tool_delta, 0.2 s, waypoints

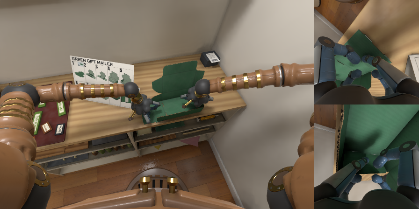R 260 768 528, 14 92 38, 12 -39 91, 17, tips 0 -2 180, 35 0 133, 0 34 132, -34 1 132. L -61 812 451, 25 97 7, -93 26 -25, 6, tips 0 -8 173, 34 0 132, 0 -34 133, -34 0 132. Base. Head 1 57. Camera 824, 0 84 54, 100 0 0

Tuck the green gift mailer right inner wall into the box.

R487506502498498498485t500511493i500499500m500500500r500500500 L501513510497500499545t500545518i500500500m500499501r500500500 B500500500
